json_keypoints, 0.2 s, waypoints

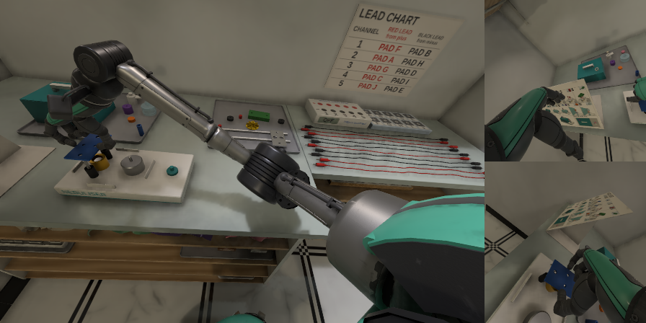R 602 70 917, 7 -1 -100, 50 87 3, 28, tips 16 18 107, 16 77 108, 6 45 63, -10 42 56, -22 42 51. L 590 287 1179, -1 0 -100, -100 -1 1, 96, tips 15 12 123, 21 -106 124, 4 -106 125, -13 -107 122, -28 -104 102. Base. Head -31 33. Camera 172 -45 1217, 58 -43 -69, -50 -86 11
{"right": {"points": [593.8, 70.7, 1036.4, 590.3, 48.9, 916.0, 614.3, 90.4, 917.4], "thumb": [16.4, 17.9, 107.0], "index": [16.3, 76.9, 108.1], "middle": [6.0, 44.8, 62.7], "ring": [-9.8, 42.1, 55.9], "little": [-22.0, 41.8, 50.7]}, "left": {"points": [591.0, 286.5, 1299.4, 532.4, 286.7, 1179.7, 648.4, 287.4, 1179.1], "thumb": [15.1, 12.0, 123.1], "index": [21.1, -105.7, 124.2], "middle": [4.0, -106.2, 125.3], "ring": [-12.5, -106.9, 121.5], "little": [-28.1, -104.4, 102.2]}, "base": [0.0, 0.0, 0.000], "head": [-0.533, 0.579]}

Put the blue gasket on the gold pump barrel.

{"right": {"points": [594.2, 70.8, 1031.9, 594.4, 55.6, 911.8, 610.8, 83.9, 912.7], "thumb": [16.3, 24.1, 105.3], "index": [17.3, 69.3, 106.2], "middle": [6.0, 44.8, 62.6], "ring": [-9.9, 42.3, 55.8], "little": [-21.4, 42.0, 51.3]}, "base": [-0.2, 0.0, 0.000]}
